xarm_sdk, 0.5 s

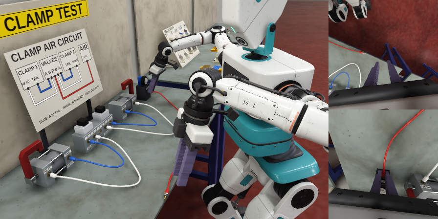R 362 -568 59, 30 -22 -93, 60 80 0, 13. L 438 320 192, 24 0 -97, 0 100 0, 30. Base. Camera 583 867 677, -18 -87 -46, -98 22 -4
right.set_servo_cartesian([362.4, -567.8, 58.7, 180.0, 21.7, 143.5])
right.set_gripper_position(89)
left.set_servo_cartesian([438.4, 320.2, 192.0, 179.9, 14.1, -179.9])
left.set_gripper_position(199)
base.move(0.0, 0.0, 0.0)

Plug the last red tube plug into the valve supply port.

right.set_servo_cartesian([359.4, -566.2, 66.4, 180.1, 21.5, 143.4])
right.set_gripper_position(199)
left.set_servo_cartesian([438.2, 320.3, 191.9, 179.9, 14.1, -179.9])
base.move(-0.1, 0.1, 0.0)
